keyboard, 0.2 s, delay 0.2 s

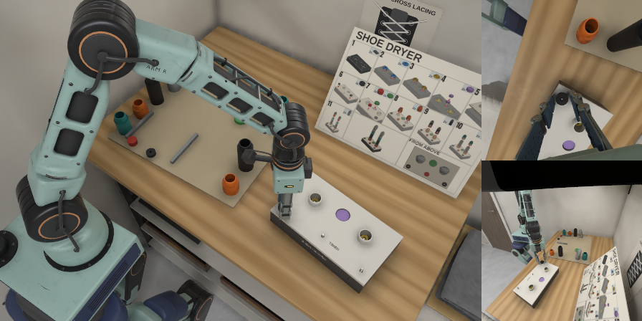R 72 862 502, 1 100 0, -2 0 100, 36. Base. Camera 1746, -3 81 59, 100 4 0

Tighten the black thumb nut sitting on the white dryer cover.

> q24
